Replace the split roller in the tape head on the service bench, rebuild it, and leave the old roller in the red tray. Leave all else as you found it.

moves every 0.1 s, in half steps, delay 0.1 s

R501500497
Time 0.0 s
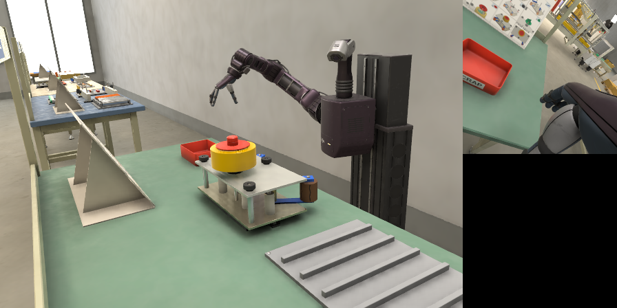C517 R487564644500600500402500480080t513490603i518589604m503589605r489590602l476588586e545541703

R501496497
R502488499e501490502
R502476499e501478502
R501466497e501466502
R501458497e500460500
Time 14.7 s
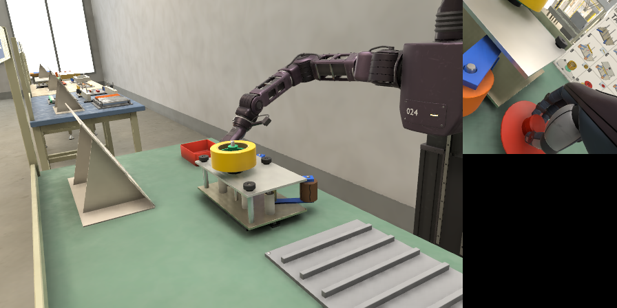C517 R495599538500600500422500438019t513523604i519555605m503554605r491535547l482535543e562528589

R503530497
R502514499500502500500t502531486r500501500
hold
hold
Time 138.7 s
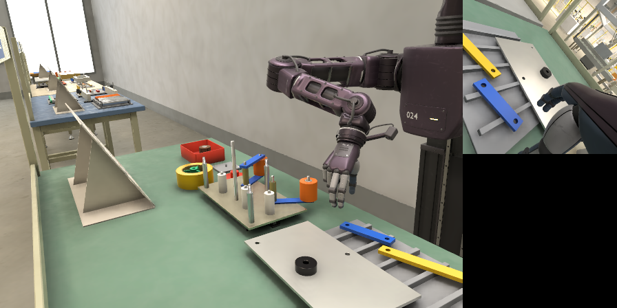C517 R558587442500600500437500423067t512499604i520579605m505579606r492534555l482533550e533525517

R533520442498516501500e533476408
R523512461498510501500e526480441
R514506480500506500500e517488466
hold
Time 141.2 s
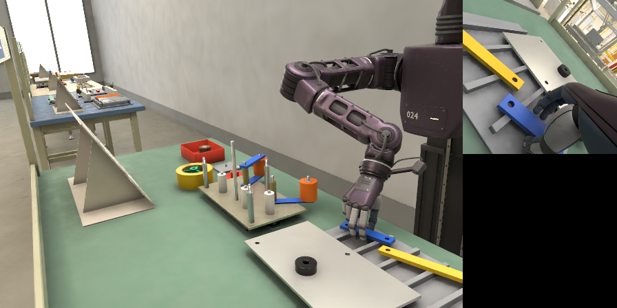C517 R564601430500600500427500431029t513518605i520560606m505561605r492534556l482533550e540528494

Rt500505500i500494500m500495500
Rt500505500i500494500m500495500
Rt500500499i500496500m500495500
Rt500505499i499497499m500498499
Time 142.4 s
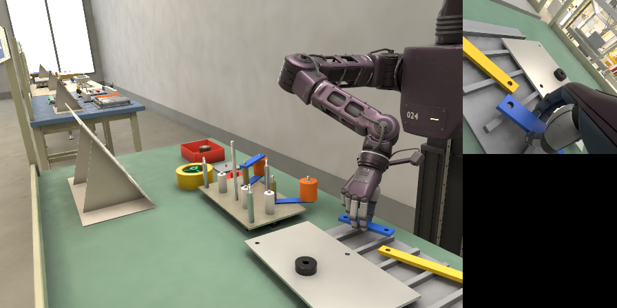C517 R562594432500600500433500426018t513523605i520554606m506555605r492534552l482533546e538519500

R443458574500466500500t503523492r500500498l500500498
R439460580500464500500e484456631
R439462580500464500500e498450629
R440464577502464499500r500501498l500501499
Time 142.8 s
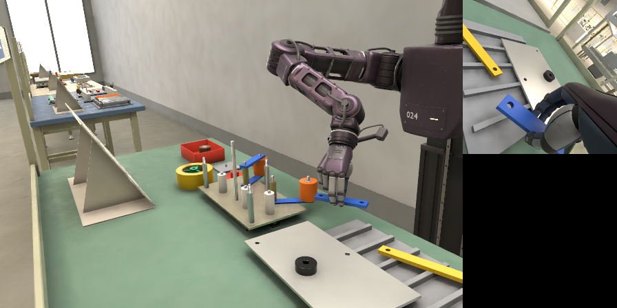C517 R550585448500600499453500412018t513523605i520554606m506555605r492533550l482533544e535510527

R440464577502466499500e519468615
R438460578502466499500e522488614
R441464574500466500500e522510607
R447472568500466500500e520530591
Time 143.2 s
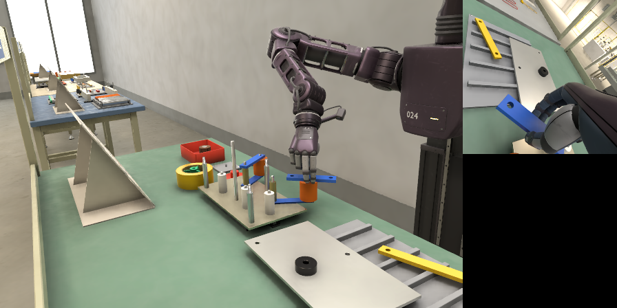C517 R537577464501600500476500403018t513523605i520554606m506555605r492534548l482534543e539507551

R461492549501468502500m499489496r500501499l500501499e512540564
R480514527503476501500
R493520509502484499500
R500512500
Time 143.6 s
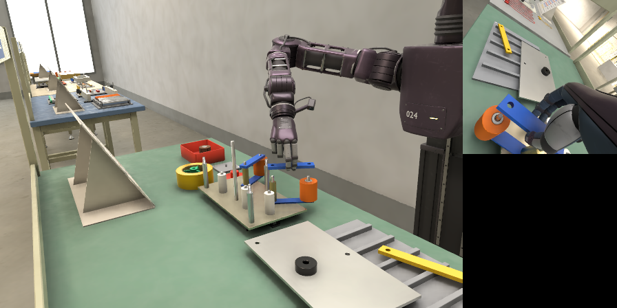C517 R530577473501600500495500400018t513523605i520554606m506554605r492535547l482535543e540514559

hold
hold
hold
R504502499
R506506498500502500500
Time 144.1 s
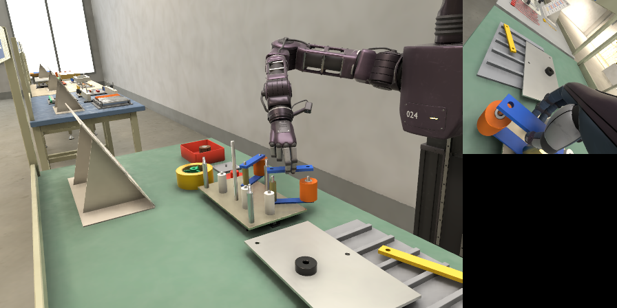C517 R530578473501600500497500400018t513523605i520554606m506554605r492535547l482535543e540514559

R506508498
R504508499
R502508499
R502510499
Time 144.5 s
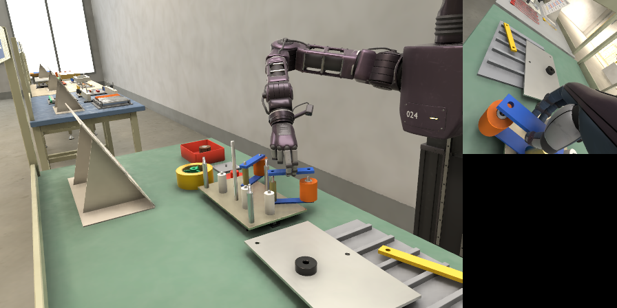C517 R530580473501600500496500400018t513523605i520554606m506554605r492535547l482535543e540514558

R502510499
R502510499
R502510499
R502512499
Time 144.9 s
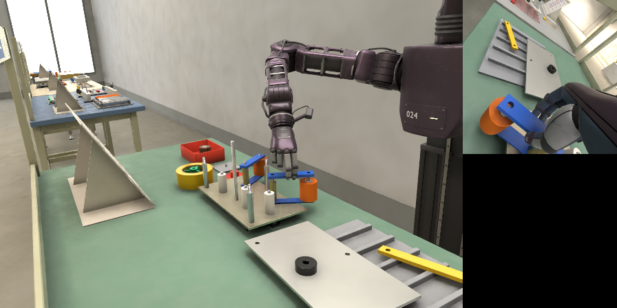C517 R530582473501600500496500400018t513523605i520554606m506554605r492535547l482535543e540516558

R502512499
R504510499
R504510499
R502510499
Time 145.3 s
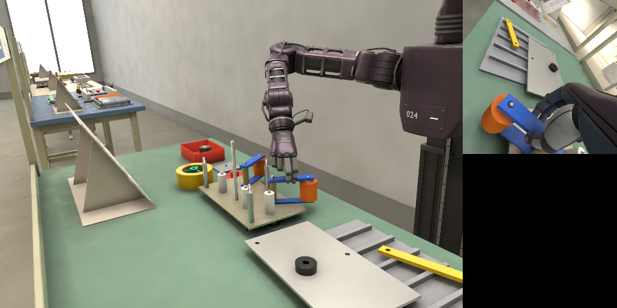C517 R530584473501600500496500400018t513523605i520554606m506554605r492535547l482535543e539517558

R502506499
R502498499
hold
hold
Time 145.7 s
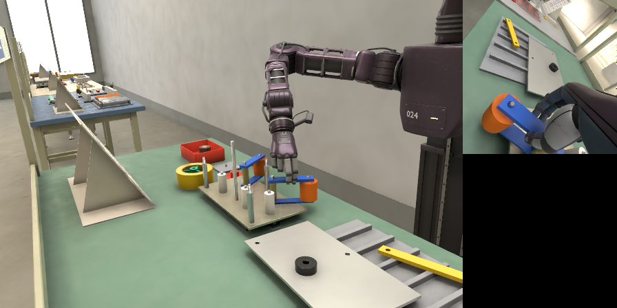C517 R530585473501600500496500400018t513523605i520554606m506554605r492535547l482535543e539517558

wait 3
Rt502515495i499492498m499493497
R502498499t500504499i500498499m500498499
R502496499t500498500i500502500m500501500
R502494499t500497500i500503500m500503500
R504480499t500494500i500507500m500506500r500500501l500500501
R506468493500504500500t500488500i500512500m500514500r500499503l500499503
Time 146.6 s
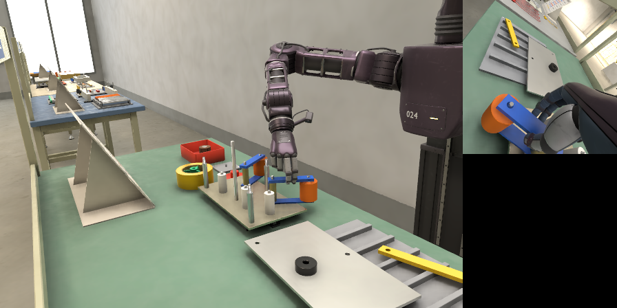C517 R530584473501600500496500400024t513520605i520557606m506557605r492535547l482535543e539517558

R518464474500512500500t500491500m500510500
R534470450500520500500i500506500r500499505l501498504
R550488429500522500500t500499500l500499502
R556504418501522502500r500500503
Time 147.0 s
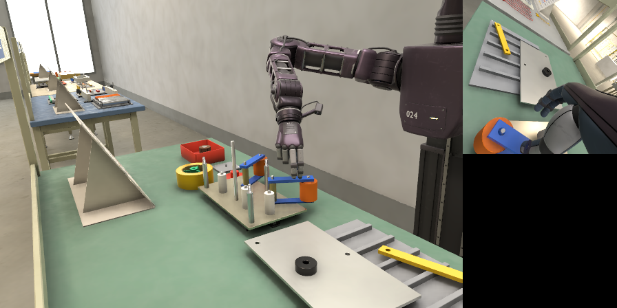C517 R536578464501600500484500401045t513511605i520568606m506568605r492534552l482533547e538511550

R559510413500524500500l500500501
R560510410500524500500r500500502l501500503
R560512412498524501500e490512392
R560512412498524501500
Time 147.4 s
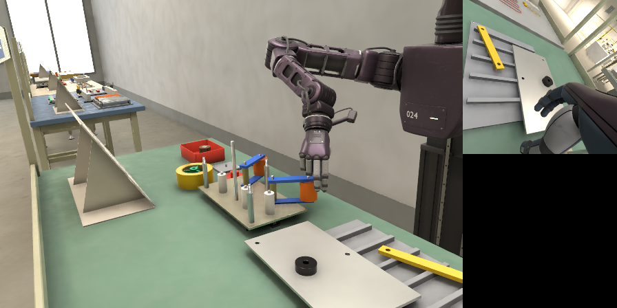C517 R547580448501600500471501404044t513511605i520568606m506568605r492534554l482533549e534512534

R562510412498524501500
R560510412500522500500
R560512412500522500500
R559512415500522500500e538518387
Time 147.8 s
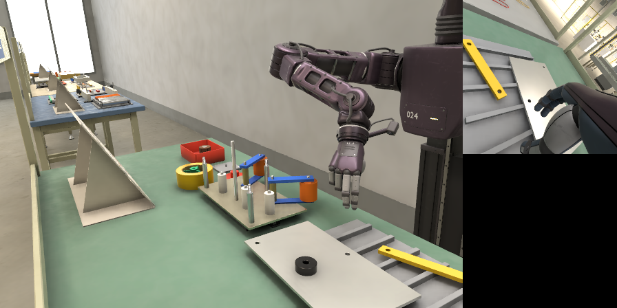C517 R560583428501600500453501412044t513511605i520568606m506568605r492534555l482533550e537517504

R561512414499522503500e547516390
R561512414499522503500e554528396
R556516418500522500500e552564411
R550520429500522500500e551568427
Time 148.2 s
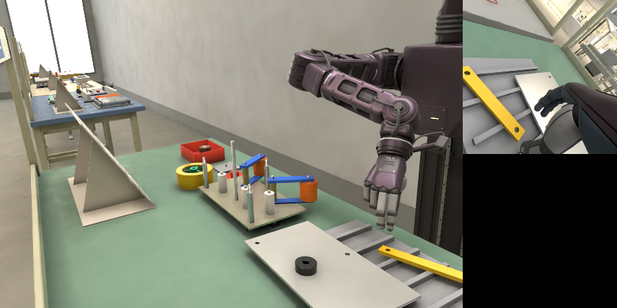C517 R572585410500600501439501420044t513511605i520568606m506568605r492534555l482533550e547525482

R532528455499518503500
R517532478499512503500e523544476
R504520494e507532495
R500508500500502500500
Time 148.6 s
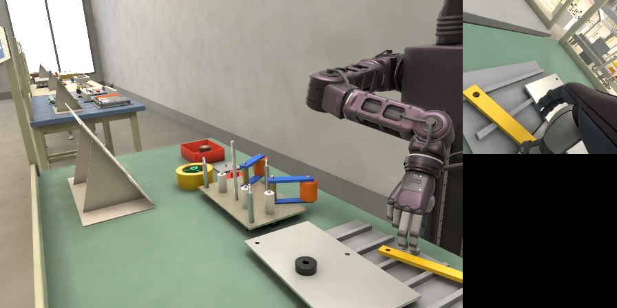C517 R576590403500600501432500427044t513511605i520568606m506568605r492534555l482533550e553532475

R501500502
hold
R503500501
hold
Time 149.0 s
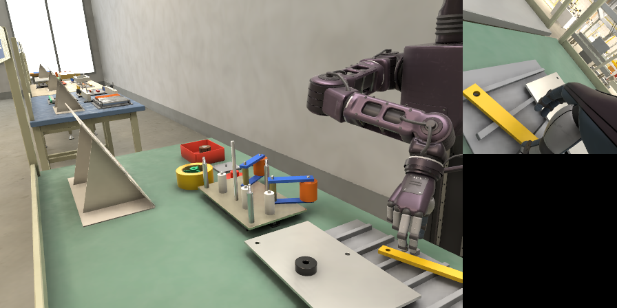C517 R576591403500600501432500427044t513511605i520568606m506568605r492534555l482533550e553534475

hold
R501500502
hold
R501500502
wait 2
R503512501500502500500
R503524501497504499500
R504532500e504536500
